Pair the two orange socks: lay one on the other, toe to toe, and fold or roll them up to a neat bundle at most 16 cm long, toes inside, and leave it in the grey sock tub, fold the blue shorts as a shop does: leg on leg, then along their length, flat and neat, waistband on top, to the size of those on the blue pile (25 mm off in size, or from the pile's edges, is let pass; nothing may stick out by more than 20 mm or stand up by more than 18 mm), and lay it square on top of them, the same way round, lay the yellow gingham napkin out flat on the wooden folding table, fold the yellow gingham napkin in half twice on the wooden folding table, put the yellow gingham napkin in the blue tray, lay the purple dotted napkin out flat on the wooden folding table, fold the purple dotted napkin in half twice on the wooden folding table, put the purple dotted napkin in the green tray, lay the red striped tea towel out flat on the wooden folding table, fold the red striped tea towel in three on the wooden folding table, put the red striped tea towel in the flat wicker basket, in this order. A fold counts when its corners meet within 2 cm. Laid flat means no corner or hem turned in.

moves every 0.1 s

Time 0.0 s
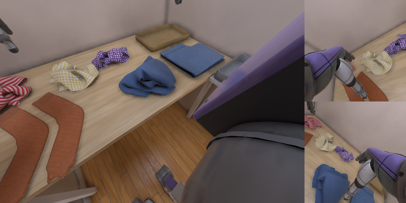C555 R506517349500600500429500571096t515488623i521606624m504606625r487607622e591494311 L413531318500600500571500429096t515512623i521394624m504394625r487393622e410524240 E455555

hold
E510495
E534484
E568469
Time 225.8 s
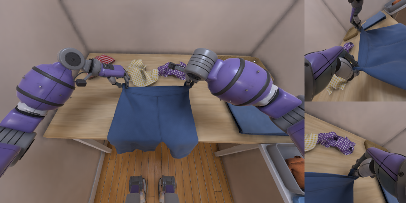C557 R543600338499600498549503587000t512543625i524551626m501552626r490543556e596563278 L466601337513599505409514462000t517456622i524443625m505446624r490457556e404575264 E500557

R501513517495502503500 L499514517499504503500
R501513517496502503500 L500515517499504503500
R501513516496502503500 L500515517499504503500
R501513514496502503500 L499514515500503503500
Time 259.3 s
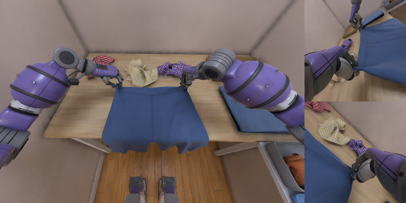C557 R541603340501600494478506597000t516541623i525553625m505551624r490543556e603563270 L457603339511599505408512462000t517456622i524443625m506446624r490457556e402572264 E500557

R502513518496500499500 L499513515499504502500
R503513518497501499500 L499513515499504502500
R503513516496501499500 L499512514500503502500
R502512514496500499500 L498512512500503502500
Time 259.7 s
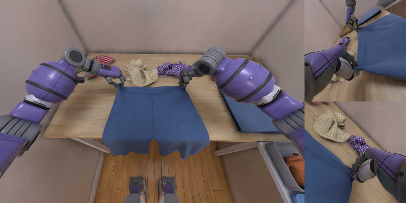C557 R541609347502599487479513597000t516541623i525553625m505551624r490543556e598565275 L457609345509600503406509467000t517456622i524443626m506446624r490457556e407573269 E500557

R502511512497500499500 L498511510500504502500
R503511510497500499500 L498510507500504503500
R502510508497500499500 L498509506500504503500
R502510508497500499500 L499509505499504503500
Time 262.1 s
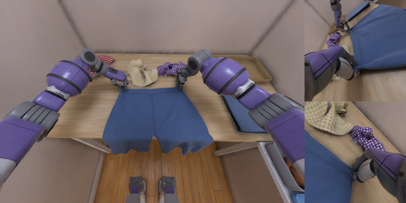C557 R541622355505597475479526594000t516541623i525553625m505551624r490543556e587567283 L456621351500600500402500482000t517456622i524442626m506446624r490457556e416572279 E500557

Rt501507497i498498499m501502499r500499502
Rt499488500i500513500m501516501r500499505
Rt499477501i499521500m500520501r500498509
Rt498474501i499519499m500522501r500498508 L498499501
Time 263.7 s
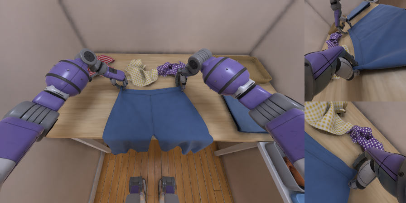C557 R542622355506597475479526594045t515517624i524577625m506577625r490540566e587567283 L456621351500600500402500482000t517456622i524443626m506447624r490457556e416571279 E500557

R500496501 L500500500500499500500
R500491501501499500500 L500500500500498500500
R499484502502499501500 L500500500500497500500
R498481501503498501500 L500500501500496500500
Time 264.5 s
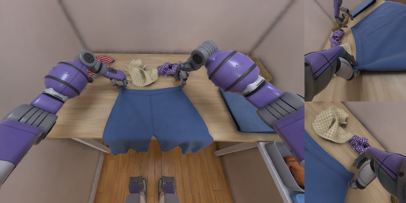C557 R538611353506598482471519594045t515517624i524577625m506577625r490540566e591564282 L455621351500600500404500473000t517456622i524443626m506447624r490457556e415572277 E500557

R479491474504487503500 L500500500500495500500
R476493471504485503500 L500500500500496500500
R476493470504485503500 L500500500500496500500
R476493470504485503500 L500500500500496500500
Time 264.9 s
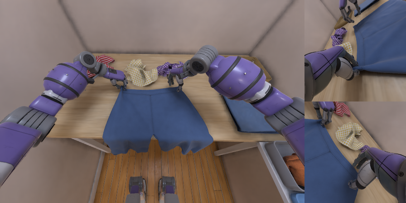C557 R529607342505599489451512586045t515517624i524577625m506577625r490540566e595565277 L456621351500600500406500467000t517456622i524443626m506447624r490457556e414573275 E500557

R476492470504485503500 L500500500500496500500
R476493470503485503500 L500500500500496500500
R476493470503485503500 L500500501500495500500
R477494472504485503500 L500500501500495500500
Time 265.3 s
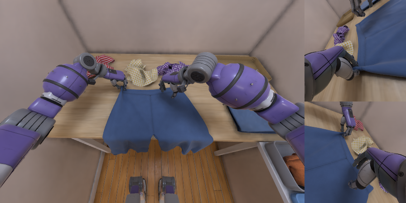C557 R518604329502600496433504574045t515517624i524577625m506577625r490540566e597566274 L456621351500600500408500461000t517456622i524443626m506447624r490457556e413574274 E500557

R480495476503488502500
R486496483502492501500 L499500500500498500500
R493497491501495501500
R498499498
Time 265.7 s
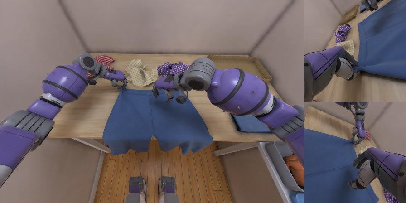C557 R512602321500600500423500564045t515517624i524577625m506577625r490540566e597567274 L456621351500600500410500457000t517456622i524443626m506447624r490457556e413574273 E500557

hold
hold
hold
L501500502 B499501500
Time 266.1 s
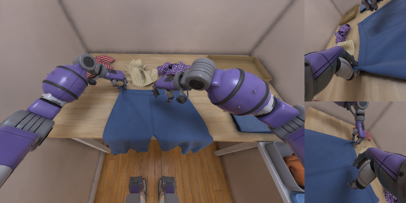C557 R512602321500600500423500564045t515517624i524577625m506577625r490540566e597567274 L456621351500600500410500457000t517456622i524443626m506447624r490457556e413574273 E500557

R500500500 L502500504 B497502500
L503500505 B494503500
L505500507 B493505500
L507499509 B491507500
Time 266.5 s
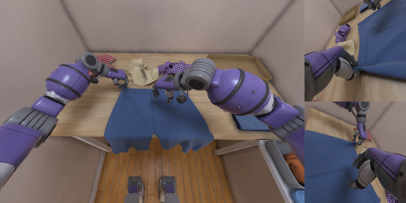C557 R512602321500600500423500564045t515517624i524577625m506577625r490540566e597567274 L457621354500600500409500458000t517456622i524443626m506447624r490457556e415574276 E500557

L506500510 B490507499
L507500511 B489508499
L509499512 B488509500
L508500513 B487509500
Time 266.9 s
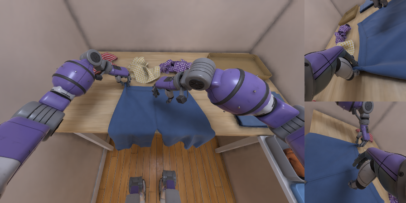C557 R512602321500600500423500564045t515517624i524577625m506577625r490540566e597567274 L461621358500600500409500458000t517456622i524443626m506447624r490457556e419573280 E500557

L508500513 B487509500
L508500512 B488508499
L508500512 B488508499
L507500511 B490507500
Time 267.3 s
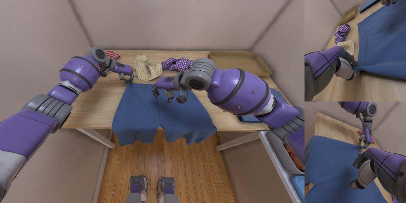C557 R512602321500600500423500564045t515517624i524577625m506577625r490540566e597567274 L464621364500600500409500457000t517456622i524443626m506447624r490457556e425571285 E500557

L506499509 B491506500
L505500508 B493505500
L504500506 B494504500
L502500504 B496503500
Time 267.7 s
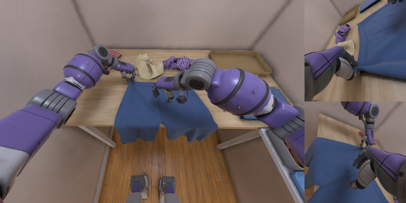C557 R512602321500600500423500564045t515517624i524577625m506577625r490540566e597567274 L466621366500600500409500458000t517456622i524443626m506447624r490457556e428569288 E500557

L501500502
hold
hold
hold
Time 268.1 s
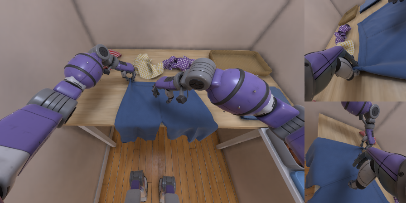C557 R512602321500600500423500564045t515517624i524577625m506577625r490540566e597567273 L466621367500600500409500457000t517456622i524443626m506447624r490457556e429569288 E500557

hold
hold
hold
hold
L500500500
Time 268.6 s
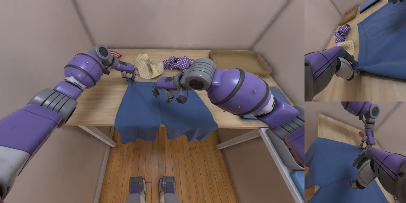C557 R512602321500600500423500564045t515517624i524577625m506577625r490540566e597567273 L466621367500600500410500457000t517456622i524443626m506447624r490457556e429569288 E500557

R496500499500499500500t500501500
R487501497500496499500t500507500i500497500m500497500r500501499
R476503494500492499500t500501500i500499500m500499500r500501500
R464504491499489499500t500507499i500496499m500496499r500500499
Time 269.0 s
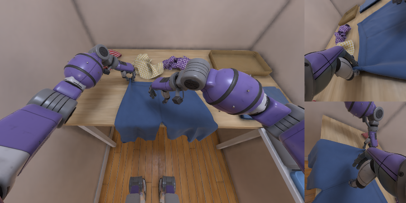C557 R507603320501600500419501559039t515521624i524575625m506575625r490541565e593568276 L466621367500600500410500457000t517456622i524443626m506447624r490457556e429569288 E500557

R458504490499487499500t500498500i500501500m500500501r500500501
R456504489499486498500i500501501m500501501
R456504488499486498500t500496501
R456504488499486499500
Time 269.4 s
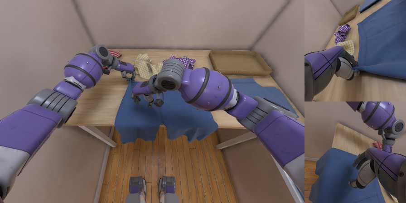C557 R489605315504600499409504542041t515519624i524575626m506575626r490541566e578571284 L466621367500600500410500457000t517456622i524443626m506447624r490457556e429569288 E500557

R455504488500485499500
R456505489500486499500
R459506490499487499500
R463508490499487499500
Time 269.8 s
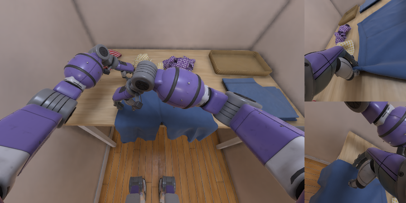C557 R470607310506600499403506522042t515518624i524575626m506576626r490541566e561572290 L466621367500600500410500457000t517456622i524443626m506447624r490457556e429569288 E500557

R470510490500488499500
R476513491500488500500
R481515493500490501500
R486515494500492501500
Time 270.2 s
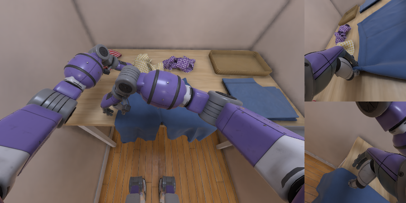C557 R459612306507600499400507504042t515518624i524575626m506576626r490541566e551572290 L466621367500600500410500457000t517456622i524443626m506447624r490457556e429569288 E500557

R490514495500495500500
R495513497500497500500
R499512499e500502499
R500511500e502502499
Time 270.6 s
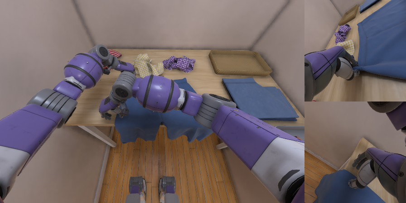C557 R456618305507600500400507499042t515518624i524575626m506576626r490541566e548574289 L466621367500600500409500457000t517456622i524443626m506447624r490457556e429569288 E500557

R500511501e501503498
R500511500
R500510500
R500508500
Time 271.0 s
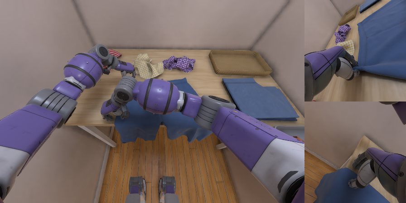C557 R456622305507600500400507499042t515518624i524575626m506576626r490541566e548575288 L466621367500600500410500457000t517456622i524443626m506447624r490457556e429569288 E500557

R500505500
R500503500
hold
Ri500501500
